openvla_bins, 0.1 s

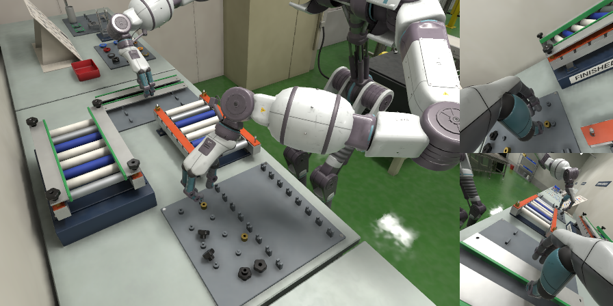R -351 -267 1326, 1 77 64, 54 54 -65, 53, tips 21 22 153, 34 94 155, 9 95 155. L -73 93 867, 0 75 66, 72 -46 52, 22, tips 21 -36 153, 33 -80 154, 8 -79 155. Base. Camera 723, 0 -76 -66

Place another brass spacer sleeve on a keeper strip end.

128 128 128 128 128 128 114 128 128 128 128 128 128 128 128 128 128 133 132 127 128 127 48 128 128 128 128 128 128 128 128 128 128 128 128
